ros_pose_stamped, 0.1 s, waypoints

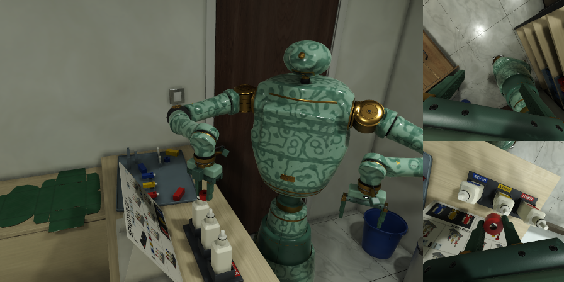R 498 -207 1085, -1 0 -100, 20 98 0, 33. L 270 282 991, 0 0 -100, 0 -100 0, 110. Base. Camera 1287 182 1694, -82 -38 -42, -43 90 1
right_pose: {position: {x: 0.4985, y: -0.2074, z: 1.0851}, orientation: {x: -0.099, y: -0.995, z: 0.002, w: 0.005}}
right_gripper: {position: 0.0332}
left_pose: {position: {x: 0.2695, y: 0.2820, z: 0.9914}, orientation: {x: -1.000, y: 0.000, z: 0.000, w: 0.001}}
left_gripper: {position: 0.1100}
base: {forward: 0.0000, left: 0.0000, turn_left: 0.000}

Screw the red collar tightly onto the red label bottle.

right_pose: {position: {x: 0.5361, y: -0.1632, z: 1.0836}, orientation: {x: -0.123, y: -0.992, z: 0.000, w: -0.002}}
right_gripper: {position: 0.0010}
left_pose: {position: {x: 0.2697, y: 0.2819, z: 0.9920}, orientation: {x: -1.000, y: 0.000, z: 0.000, w: 0.000}}
base: {forward: 0.0003, left: 0.0003, turn_left: 0.000}
